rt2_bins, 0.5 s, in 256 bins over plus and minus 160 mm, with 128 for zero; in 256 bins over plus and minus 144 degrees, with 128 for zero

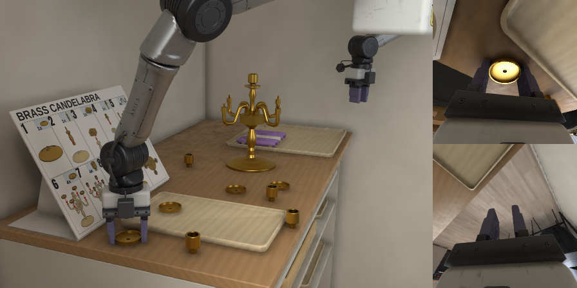R 315 -289 1049, 0 0 -100, -8 -100 0, 28. L 256 662 874, 0 0 -100, -56 -83 0, 54. Base. Camera -547 1145 1321, 71 -65 -26, -67 -74 1

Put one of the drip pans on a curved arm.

0 128 128 128 128 128 128 179 154 102 166 128 128 125 135 128 128 128
